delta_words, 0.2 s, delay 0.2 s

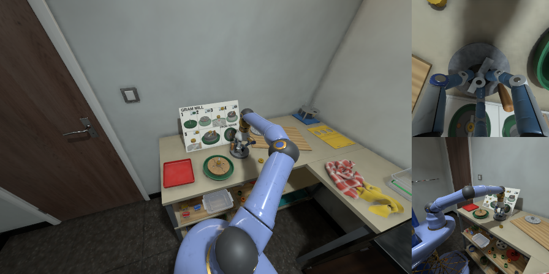R 226 639 660, 0 100 0, -100 0 -1, 25, tips 0 -22 145, 16 10 144, -18 11 144. Base. Camera 683, 0 64 77, 100 0 0

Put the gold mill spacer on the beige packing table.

R left 2 up 46 near 1 cw 2 open 9t500496502i506503502m496502502 B500500500
